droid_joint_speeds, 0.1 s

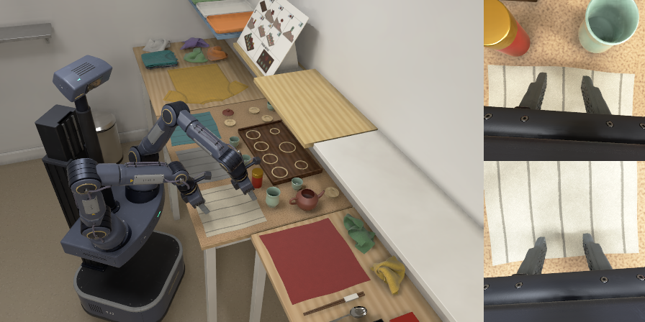R joints -28 15 6 106 -23 46 9, 435 -20 847, 34 25 -91, 58 -81 0, 50. L joints -30 40 -8 70 -37 69 69, 597 102 850, 34 25 -91, 58 -81 -1, 47. Torso joints 280. Base. Camera 824 -1004 1993, -18 74 -65, 96 27 3

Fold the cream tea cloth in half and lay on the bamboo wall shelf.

[0.00, 0.02, -0.01, 0.02, -0.01, -0.03, 0.02, 0.59, 0.01, 0.02, -0.01, 0.05, -0.01, -0.06, 0.03, 0.57, 0.000, 0.000, 0.000, 0.00]
